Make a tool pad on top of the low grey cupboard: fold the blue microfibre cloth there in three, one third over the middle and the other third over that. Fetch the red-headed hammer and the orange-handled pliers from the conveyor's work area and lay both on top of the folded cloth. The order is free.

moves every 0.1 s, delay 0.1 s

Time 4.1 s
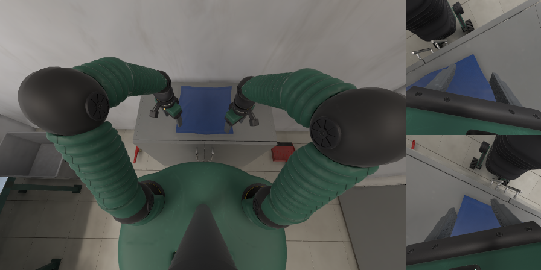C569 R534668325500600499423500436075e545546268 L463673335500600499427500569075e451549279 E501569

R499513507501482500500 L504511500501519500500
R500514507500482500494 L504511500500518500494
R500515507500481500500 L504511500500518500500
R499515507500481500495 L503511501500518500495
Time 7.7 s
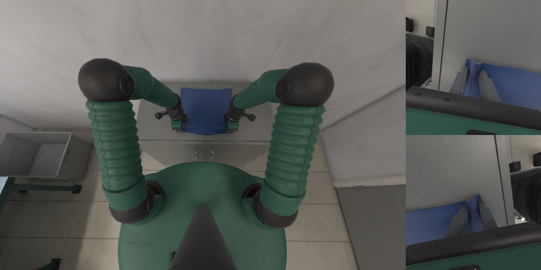C569 R534701334500600500497500400026e547565297 L467701336500600500504500600027e451565301 E501569

R500500495 L499500494
R500500495500500500492 L499500495499499500492
R500500494 L500500495
R501500495500500500495 L500500495500500500495
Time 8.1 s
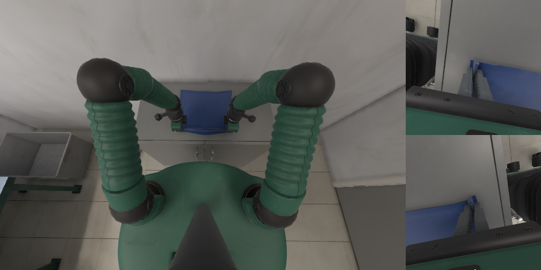C569 R534701333500600500497500400008e547564297 L467701334500600500503500600008e451564300 E501569

R501500494 L499500494
R500500494 L499500494
R500500496
hold
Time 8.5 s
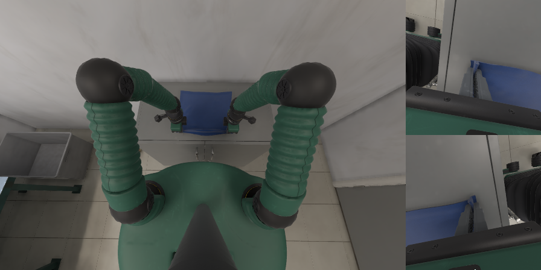C569 R534701331500600500497500400005e546563296 L467701333500600501503499600005e451564299 E501569

hold
L500500498
hold
R501497498 L500497498
R501492498 L499492498
R500484499 L499484499
R500479499 L500479499
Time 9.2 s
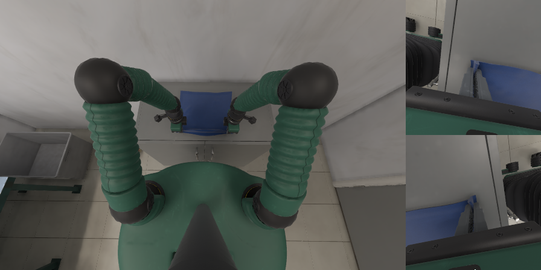C569 R534700330500600500497500400005e547563295 L467700332500600500503500600005e451563298 E501569

R500485499 L500484499
R500494499
hold
hold
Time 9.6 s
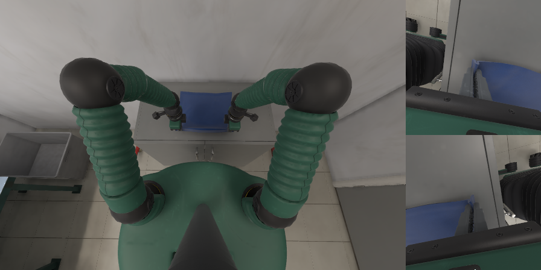C569 R534694331500600500497500400005e548559292 L467694333500600500503500600005e450559295 E501569

hold
hold
R500498498
R500497498
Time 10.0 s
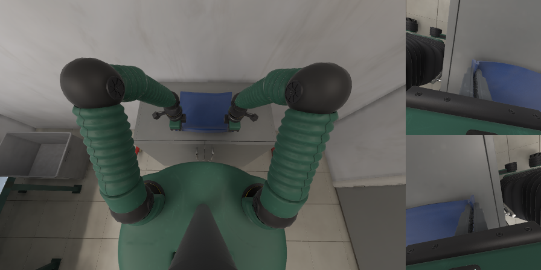C569 R534694331500600500497500400005e548559291 L467694332500600500503500600005e450559295 E501569

hold
hold
hold
hold
R501492511495500500500 L500492510495500501500
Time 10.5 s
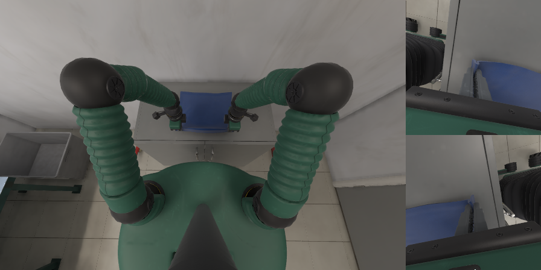C569 R534694330500600500497500400005e548559291 L467694332500600500503500600005e450559294 E501569

R501485522490500500500 L501485522490500501500
R501487528488500500500 L501486528488500500500
R501493529488500500500 L501493529488500500500
R501500527489500500500 L501500527489500500500
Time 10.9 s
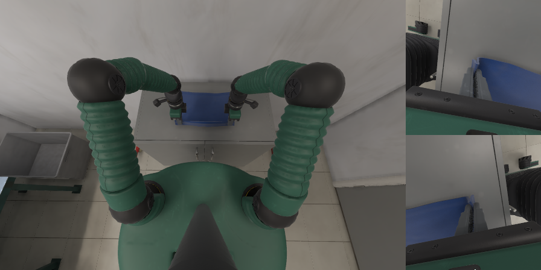C569 R534690340500599486497486401005e550564296 L467690342499599486503514599005e447564300 E501569

R500506525491500501500 L500506525491500500500
R500511522492500500500 L500511522492500500500
R501513518493500500500 L501513519493500500500
R501513515494500500500 L501513515494500501500
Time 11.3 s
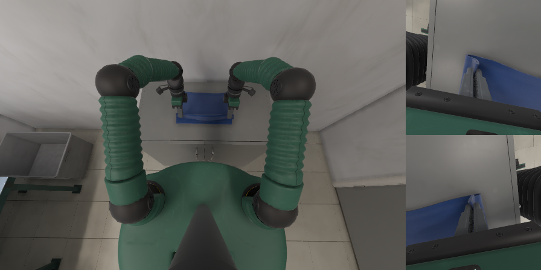C569 R535693350499596472497472404005e551578307 L468693352499596472503528596005e447578311 E501569

R501512512495500500511 L500512511495500501511
R500507506497500500500 L500507506497500500500
hold
hold
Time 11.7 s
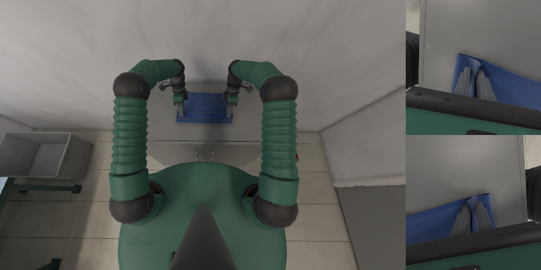C569 R535698354499594465497465406016e550590313 L468698356499594466503534594016e449591316 E501569

R500498499501500500513 L500498499501500500514
R501498503505500500500 L500498503505500500500
R501497509510500500510 L500497508510500500510
R500496512514500499500 L500496512514500500500
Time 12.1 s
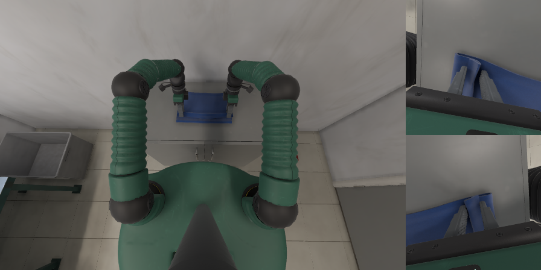C569 R535697356499595470497470405035e550589312 L468698358499595470503530595036e449589316 E501569

R500496514516500499500 L500496515516500500500
R500495518515500500500 L500495519515500499500
R501495524513500500503 L501495523513500499503
R501494527509500500500 L501494527509500500500
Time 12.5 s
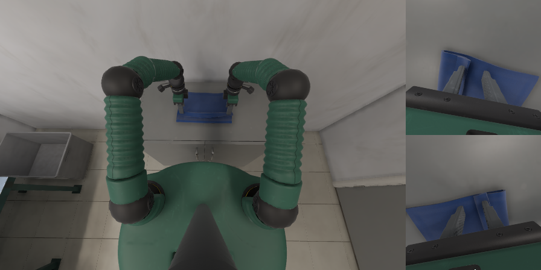C569 R535696363500599489497489401039e550581309 L468697365500599489503511599039e448581313 E501569

R501492529507500500500 L501492529507500500500
R501490531 L501490531
R501488532502500500504 L501488532502500500504
R500487534 L501486534
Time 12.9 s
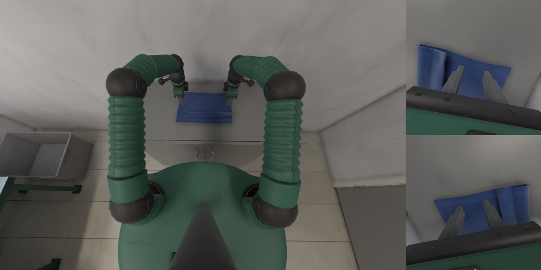C569 R536693377500600499497499400046e550583310 L469693379500600500503500600046e449584314 E501569

R500487532 L501487531
R500491518 L501492518
R500496505
hold
